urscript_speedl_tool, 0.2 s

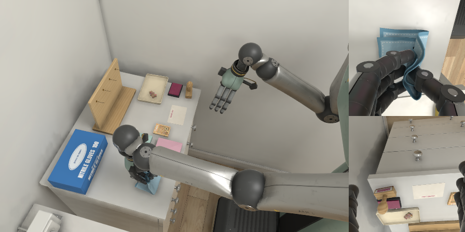R 217 788 683, -24 97 7, -26 0 -97, 126, tips 0 -75 145, 23 74 147, 0 74 147, -23 74 147. L -64 850 355, 21 98 -6, 94 -22 -26, 0, tips 0 10 146, 23 0 146, 0 -8 148, -23 -1 146. Camera 1714, 3 81 59, 100 -4 0

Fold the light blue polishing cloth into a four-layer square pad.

speedl(in_tool([0.000, 0.000, 0.000, 0.00, 0.00, 0.00]), a=5) # right
rq_move(0) # right
set_thumb([0.000, 0.000, 0.000]) # right
set_index([0.000, 0.000, 0.000]) # right
set_middle([0.000, 0.000, 0.000]) # right
set_ring([0.000, 0.000, 0.000]) # right
speedl(in_tool([-0.001, -0.053, 0.040, -0.17, 0.02, 0.01]), a=5) # left
rq_move(255) # left
set_thumb([0.000, 0.000, 0.000]) # left
set_index([0.000, 0.000, 0.000]) # left
set_middle([0.000, 0.000, 0.000]) # left
set_ring([0.000, 0.000, 0.000]) # left
